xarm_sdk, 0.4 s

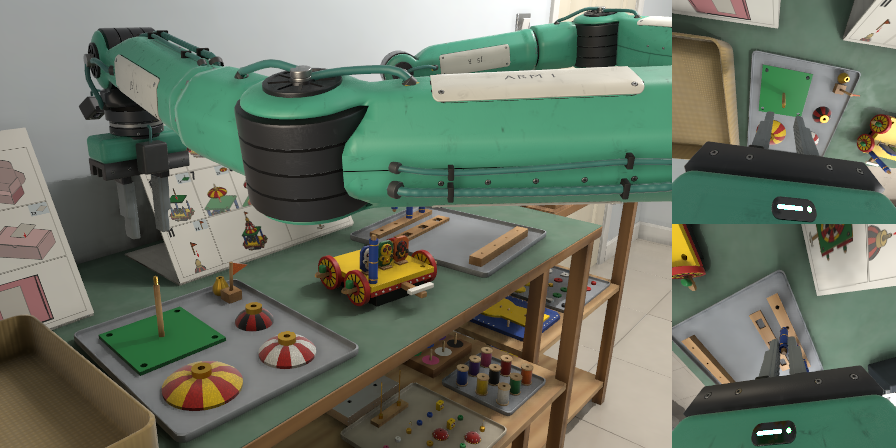R 737 -210 115, 1 1 -100, 95 -31 0, 13. L 769 357 171, 0 0 -100, -19 -98 0, 30. Base. Camera 130 815 436, 56 -76 -33, -81 -59 0
right.set_servo_cartesian([736.7, -210.3, 114.7, 179.7, -0.6, 72.1])
right.set_gripper_position(97)
left.set_servo_cartesian([769.5, 357.1, 170.8, -179.8, 0.2, -11.0])
left.set_gripper_position(232)
base.move(0.0, 0.0, 0.0)

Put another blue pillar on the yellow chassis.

right.set_servo_cartesian([721.2, -121.3, 147.3, 179.8, -0.4, 72.2])
right.set_gripper_position(0)
left.set_servo_cartesian([769.6, 358.0, 169.1, -179.9, 0.3, -11.0])
base.move(-0.1, -0.1, 0.0)
